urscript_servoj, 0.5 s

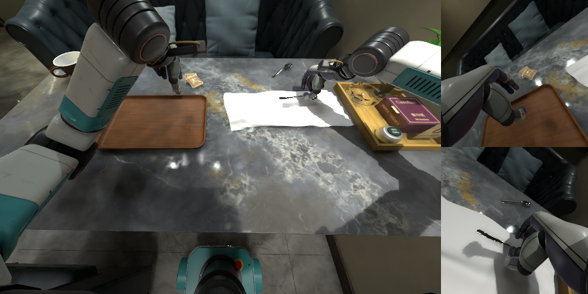R joints 79 65 -74 103 61 -56 46, 617 -292 19, -1 14 -99, 100 -2 -1, 6, tips 17 30 104, 18 65 105, 7 35 85, -8 31 77, -18 33 68. L joints 59 30 -38 129 22 -115 56, 540 130 115, 14 2 -99, -98 -17 -14, 40, tips 15 -20 122, 24 -75 123, 6 -75 123, -9 -31 78, -18 -33 71. Torso joints 224. Camera 165 1 373, 53 1 -85, 2 -100 0
servoj([1.3844, 1.1399, -1.2850, 1.7935, 1.0695, -0.9697, 0.8061]) # right
rq_move(239) # right
set_thumb([0.017, 0.030, 0.104]) # right
set_index([0.018, 0.065, 0.105]) # right
set_middle([0.007, 0.035, 0.085]) # right
set_ring([-0.008, 0.031, 0.077]) # right
set_little([-0.018, 0.033, 0.068]) # right
servoj([1.0292, 0.5254, -0.6642, 2.2559, 0.3892, -2.0126, 0.9782]) # left
rq_move(145) # left
set_thumb([0.015, -0.020, 0.122]) # left
set_index([0.024, -0.075, 0.123]) # left
set_middle([0.006, -0.075, 0.123]) # left
set_ring([-0.009, -0.031, 0.078]) # left
set_little([-0.018, -0.033, 0.071]) # left
set_torso([0.224])

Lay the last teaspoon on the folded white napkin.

servoj([1.5127, 0.9789, -1.2296, 1.5446, 1.2484, -1.0556, 0.4143]) # right
rq_move(225) # right
set_thumb([0.017, 0.026, 0.105]) # right
set_index([0.018, 0.068, 0.105]) # right
set_middle([0.007, 0.035, 0.086]) # right
set_little([-0.018, 0.033, 0.071]) # right
rq_move(143) # left
set_thumb([0.015, -0.019, 0.122]) # left
